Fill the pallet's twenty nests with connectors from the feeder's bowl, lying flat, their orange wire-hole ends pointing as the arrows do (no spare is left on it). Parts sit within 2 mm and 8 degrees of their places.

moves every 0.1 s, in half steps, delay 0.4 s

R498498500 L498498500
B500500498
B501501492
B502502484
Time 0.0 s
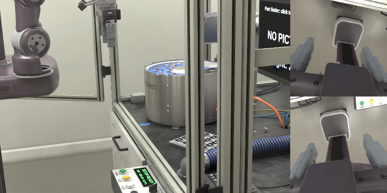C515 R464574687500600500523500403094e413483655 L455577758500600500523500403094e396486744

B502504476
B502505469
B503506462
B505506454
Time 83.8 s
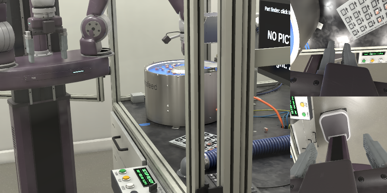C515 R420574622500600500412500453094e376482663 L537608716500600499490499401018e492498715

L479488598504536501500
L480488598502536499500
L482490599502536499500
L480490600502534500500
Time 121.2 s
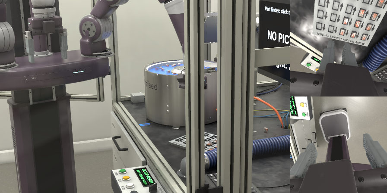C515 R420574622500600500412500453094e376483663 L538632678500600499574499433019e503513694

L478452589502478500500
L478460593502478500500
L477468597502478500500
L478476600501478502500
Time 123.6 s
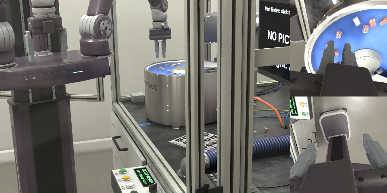C515 R420574623500600500412500453094e376483663 L514612791500600499600500506019e483504755

hold
hold
hold
hold
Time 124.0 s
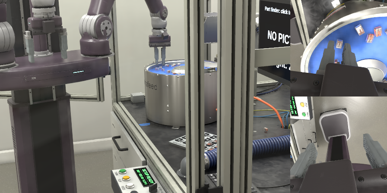C515 R420574623500600500412500453094e376483663 L514616792500600500600500506019e484506757

L499498498
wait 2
L499500498
L500504498
L501508496
L501508496
L500508498
L500508498
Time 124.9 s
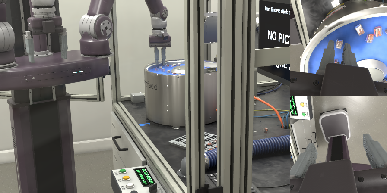C515 R420574623500600500412500453094e376483663 L514617791500600500600500506019e484506757

L499508498
hold
L498500500
L498498500500500500490
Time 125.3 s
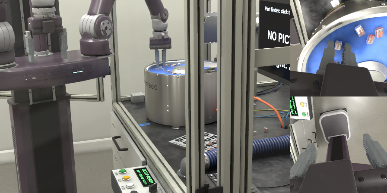C515 R420574623500600500412500453094e376483663 L514619791500600499600500506019e485508758

hold
hold
hold
hold
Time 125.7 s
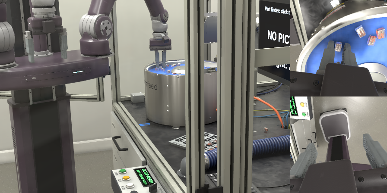C515 R420574623500600500412500453094e376483663 L514620791500600499600500506011e486508758

hold
L500486498
L500472498
L499458498
L498448491
L509442471
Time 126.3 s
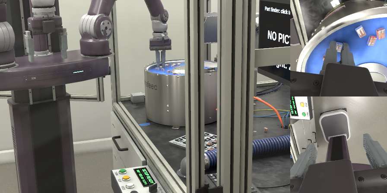C515 R420574623500600500412500453094e376483663 L514619791500600499600500506012e485508758

L522444450500502500500
L531464429500506500500
L539488415500508500500
L540502409500512500500
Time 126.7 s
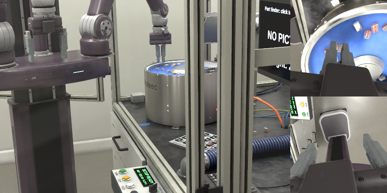C515 R420574623500600500412500453094e376483663 L515610790500600500600500506012e482502752

L537504408498516500500
L539504408498520500500
L541506407498522500500
L545506406498522500500
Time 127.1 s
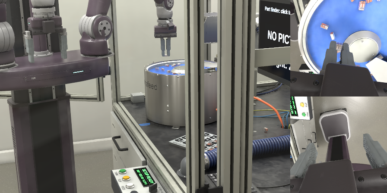C515 R420574623500600500412500453094e376483663 L523604772500600501600500500012e484498742

L544508404498522500500
L542508403498522500500
L539506405498522500500
L539506405499522498500
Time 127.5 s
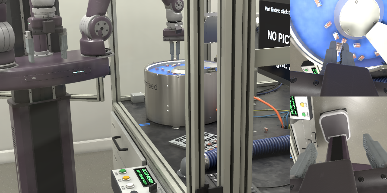C515 R420574623500600500412500453094e376483663 L531605755500600501599501487012e489498733

L540508403499522498500
L541510405498522500500
L545512408498522500500
L544518410496522499500
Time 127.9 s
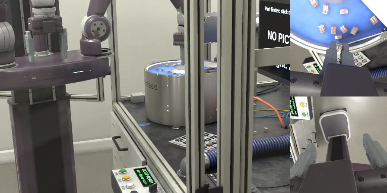C515 R420574623500600500412500453094e376483663 L540607735499600501596501471012e494499724

L542526411498522500500
L539540415499522498500
L536550418499522498500
L532560426498522500500
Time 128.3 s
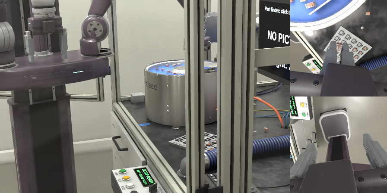C515 R420574622500600500412500453094e376483663 L550609715499600501590501456012e501504714

L532568434498522500500
L526580444499520498500
L518588453499520498500
L513592462499518498500
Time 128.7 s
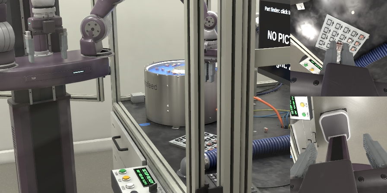C515 R420574622500600500412500453094e376483663 L559619697499600501582501442012e510515704

L511592470499514498500
L507592479499508498500
L501590486499506498500
L500580492
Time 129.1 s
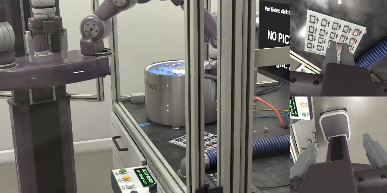C515 R420574622500600500412500453094e376483663 L564636685499600501572502431012e518531697

L499564496
L499544498
L498528500
L498514501
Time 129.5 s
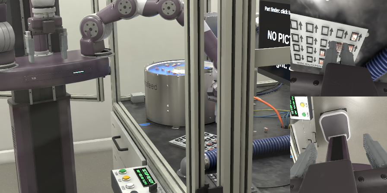C515 R420574622500600500412500453094e376483663 L566658681499600501568501427012e522548694

hold
hold
hold
hold
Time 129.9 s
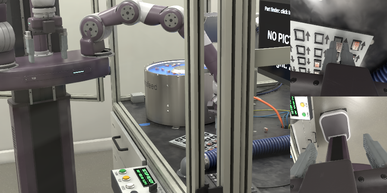C515 R420574622500600500412500453094e376483663 L566665681499600500568501427012e523554694

hold
L498496501
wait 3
L498498501
L498502501
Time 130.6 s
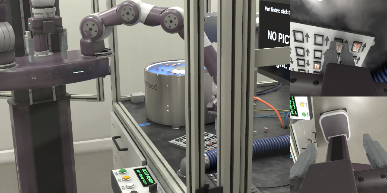C515 R420574622500600500412500453094e376483663 L566665681500600500568500427012e523554694

L500504502
L500504502
hold
L496500501
L496500501
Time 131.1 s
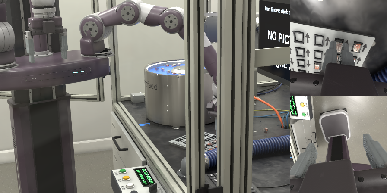C515 R420574622500600500412500453094e376483663 L566666681500600500568500427012e523555694

hold
hold
hold
hold
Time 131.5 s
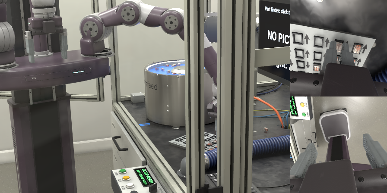C515 R420574622500600500412500453094e376483663 L566666681500600500568500427012e523555694

L498498501
hold
hold
L498498500
hold
hold
L498498501500500500506
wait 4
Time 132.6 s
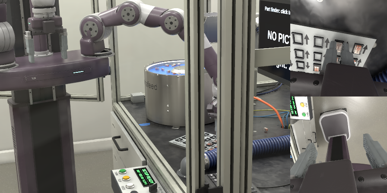C515 R420574622500600500412500453094e376483663 L566667681500600500568500427012e523556694

hold
L498486501
L498472501
L498456501
L498440501
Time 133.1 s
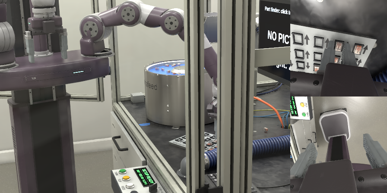C515 R420574622500600500412500453094e376483663 L566667681499600500568501427018e523556694

L494422507500504500500
L491408510500508500500
L490402516500512500500
L490400524500518502500
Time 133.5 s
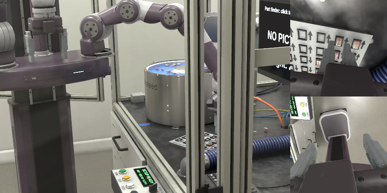C515 R420574622500600500412500453094e376483663 L566656681500600500568500426018e522548694

L487400536500524502500
L482404547501528502500
L476410558501532502500
L470418565501534502500
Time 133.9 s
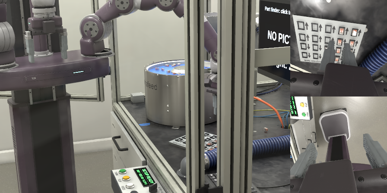C515 R420574622500600500412500453094e376483663 L564638685501600500561499420018e518530698

L466432574501536502500
L464446582501536502500
L464456588500534500500
L463464592500534500500
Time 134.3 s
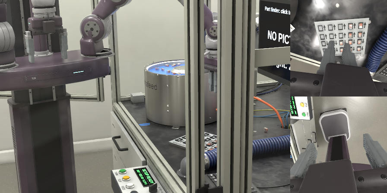C515 R420574622500600500412500453094e376483663 L559617698500600500538500407018e510514706

L465474594501534502500
L465480594503534503500
L464484598502536500500
L462486600502536500500
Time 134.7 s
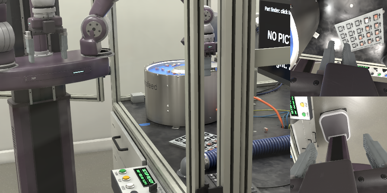C515 R420574622500600500412500453094e376483663 L553610715501600499516499401018e501505716

L459490601502534500500
L459494601502534500500
L462494600501534502500
L464490600501534502500
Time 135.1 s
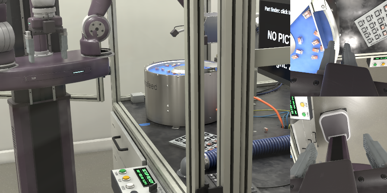C515 R420574623500600500412500453094e376483663 L545606738501600499487499401018e496501726

L465490603502536500500
L463492604502534500500
L461492602504532501500
L460492597504530501500
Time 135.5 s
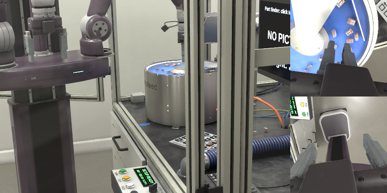C515 R420574623500600500412500453094e376483663 L537604760500600499462499408018e491500736

L460494597502526500500
L462498598502520500500
L465510592502512500500
L470526581502506500500
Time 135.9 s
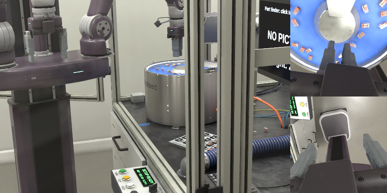C515 R420574623500600500412500453094e376483663 L530603779500600499443500418018e488501746

L479544555
L487552528
L494544509
L498530500
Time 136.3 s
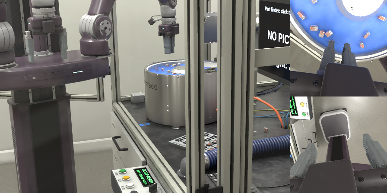C515 R420574623500600500412500453094e376483663 L523606798500600499435499424018e486506757

L499514498
L498504500
hold
hold
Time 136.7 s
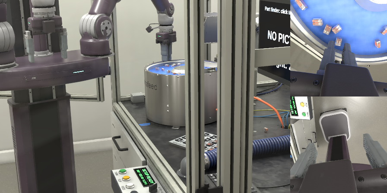C515 R420574623500600500412500453094e376483663 L522615802500600500435499424018e488512762

hold
hold
L499498496
hold
hold
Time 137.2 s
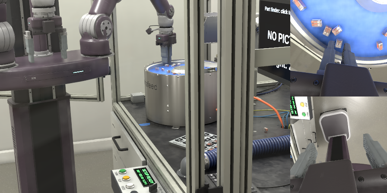C515 R420574623500600500412500453094e376483663 L522616802500600500435500424018e488512762

hold
L500502498500502500500
L500506498
L499510498500504500500
L499512498
L499510498
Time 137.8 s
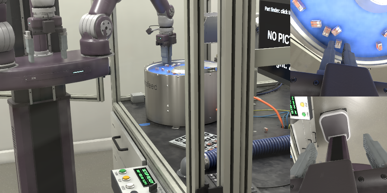C515 R420574623500600500412500453094e376483663 L522616802500600500435500424018e488512762

L499508498
L499506498
hold
hold
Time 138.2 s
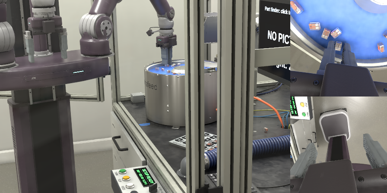C515 R420574623500600500412500453094e376483663 L522618801500600500433499425018e489514763

L498498500500500498491
hold
hold
hold
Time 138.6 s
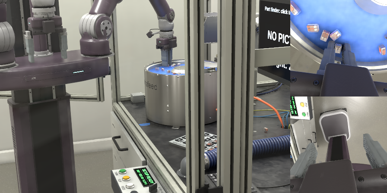C515 R420574623500600500412500453094e376483663 L522620801500600500433500425018e489515763

hold
hold
L499486498
L499474498
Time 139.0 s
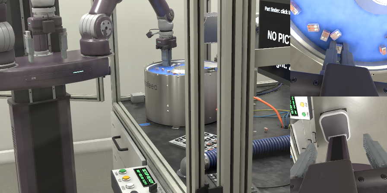C515 R420574623500600500412500453094e376483663 L522620801500600500433500425012e489514763

L500458498
L502446492
L507438471
L514442444500498502500
L519462420500492502500
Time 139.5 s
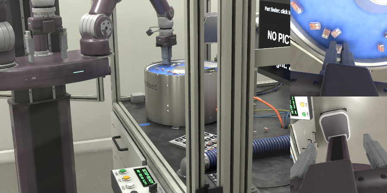C515 R420574623500600500412500453094e376483663 L522613801501600500433500425012e488512761

L522484407500486500500
L524500399498478500500
L523508396498472500500
L522508398498470500500
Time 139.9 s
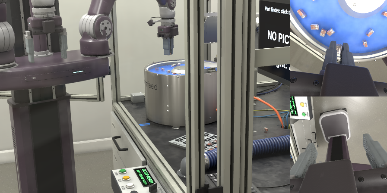C515 R420574623500600500412500453094e376483663 L525604788500600501437501423012e486503752

L522508400498466500500
L524506401498464500500
L524506399498464500500
L525506397496464499500
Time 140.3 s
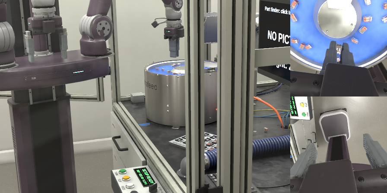C515 R420574623500600500412500453094e376483663 L530605770500600501451501413012e488500741

L523506395496464499500
L523506396498466500500
L524504399498464500500
L524504401498464500500
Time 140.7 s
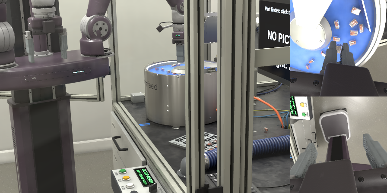C515 R420574623500600500412500453094e376483663 L536606748500600501476501403012e490499731

L520508400498464500500
L520516400498464500500
L521522402499464498500
Re500502500 L523534405499464498500e536524451
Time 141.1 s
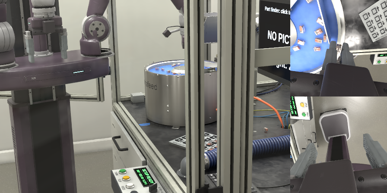C515 R420574623500600500412500453094e376483663 L541608727499600501503501400012e494500721

L520544408496464499500
L520560418496466499500
L517572428499466498500
L513582439499466498500
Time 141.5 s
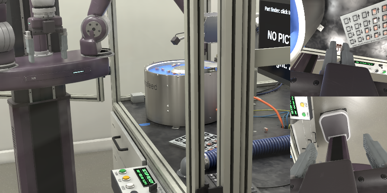C515 R420574622500600500412500453094e376483663 L546613706499600502529502404012e500504711

L508588449499466498500
L507594461499472498500
L505598470499478498500
L503598480499484498500
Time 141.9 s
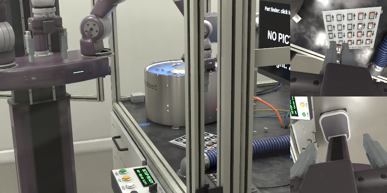C515 R420574622500600500412500453094e376483664 L550630689499600501555501417012e509515701

L501594486499490498500
L500580492
L499564496
L498544500
